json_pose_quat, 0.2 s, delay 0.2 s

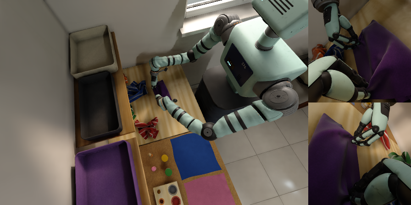R 485 -203 12, 0 0 -100, 51 86 0, 0, tips 11 31 104, 17 35 103, 3 38 105. L 486 -73 13, 0 0 -100, -30 95 0, 0, tips 12 -31 106, 19 -40 105, 4 -39 105. Base. Camera 568 332 955, -4 -40 -92, -96 25 -7
{"right": {"position": [0.485, -0.203, 0.012], "rotation": [0.001, -0.265, -0.964, 0.002], "gripper": 0.000, "thumb": [0.011, 0.031, 0.104], "index": [0.017, 0.035, 0.103], "middle": [0.003, 0.038, 0.105]}, "left": {"position": [0.486, -0.073, 0.013], "rotation": [0.001, -0.151, 0.989, -0.002], "gripper": 0.000, "thumb": [0.012, -0.031, 0.106], "index": [0.019, -0.040, 0.105], "middle": [0.004, -0.039, 0.105]}, "base": [0.000, 0.000, 0.000]}

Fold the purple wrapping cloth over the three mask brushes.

{"right": {"position": [0.481, -0.204, 0.024], "rotation": [0.001, -0.265, -0.964, 0.001], "thumb": [0.016, 0.057, 0.091], "index": [0.015, 0.021, 0.094], "middle": [0.005, 0.028, 0.099]}, "left": {"position": [0.482, -0.072, 0.025], "thumb": [0.017, -0.066, 0.088], "index": [0.014, -0.020, 0.094], "middle": [0.004, -0.029, 0.099]}}
